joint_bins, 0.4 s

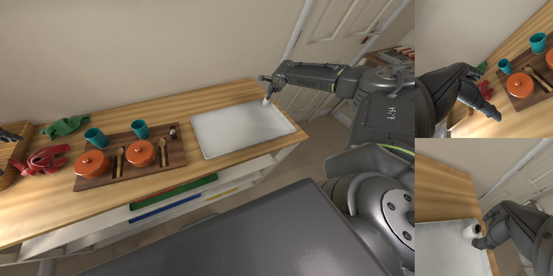R joints 99 65 -122 74 63 -50 72, 576 -539 933, 0 0 -100, 70 -71 0, 30, tips 12 10 104, 12 68 105, 5 37 62, -8 34 55, -18 33 50. L joints 1 83 21 126 76 -81 33, 432 370 1111, 0 0 -100, -100 0 0, 81, tips 13 10 103, 18 -89 104, 3 -90 105, -11 -90 102, -24 -88 86. Torso joints 744. Base. Head -20 55. Camera 121 -25 1403, 54 -20 -82, -34 -94 0

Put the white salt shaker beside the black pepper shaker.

128 127 128 128 128 128 129 95 128 128 128 128 128 128 128 128 128 128 128 128 128 128 128 128 128 128 128 128 128 128 255 128 128 128 128 128 128 128 128 128 128 128 128 128 128 128 128 128 128 128 128 128
